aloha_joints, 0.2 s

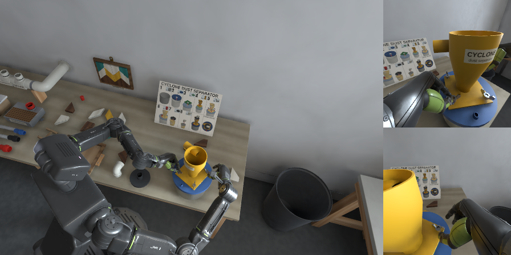R joints 56 51 -34 77 95 -67 10, 588 -275 212, -7 62 -79, 98 20 7, 22, tips 15 21 124, 15 73 125, 6 43 74, -10 40 66, -21 40 59. L joints 74 7 -80 111 25 -89 120, 464 -140 201, 23 -55 -80, -96 -26 -10, 0, tips 16 -40 123, 17 -53 126, 7 -45 62, -10 -43 56, -22 -42 51. Torso joints 401. Base. Camera 71 -547 1314, 46 40 -80, 73 -68 7
[1.299, 0.127, -1.391, 1.929, 0.429, -1.561, 2.099, 0.00, 0.016, -0.040, 0.123, 0.017, -0.053, 0.126, 0.007, -0.045, 0.062, -0.010, -0.043, 0.056, -0.022, -0.042, 0.051, 0.982, 0.885, -0.597, 1.339, 1.654, -1.173, 0.175, 0.23, 0.015, 0.021, 0.124, 0.015, 0.073, 0.125, 0.006, 0.043, 0.074, -0.010, 0.040, 0.066, -0.021, 0.040, 0.059, 0.401, 0.000, 0.000, 0.000]

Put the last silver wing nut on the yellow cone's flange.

[1.291, 0.130, -1.397, 1.933, 0.420, -1.559, 2.103, 0.01, 0.019, -0.059, 0.116, 0.020, -0.031, 0.116, 0.007, -0.045, 0.063, -0.010, -0.043, 0.056, -0.021, -0.042, 0.050, 0.982, 0.885, -0.597, 1.340, 1.653, -1.173, 0.175, 0.23, 0.015, 0.020, 0.124, 0.015, 0.073, 0.126, 0.006, 0.043, 0.073, -0.010, 0.041, 0.066, -0.021, 0.040, 0.059, 0.401, 0.000, 0.000, 0.000]
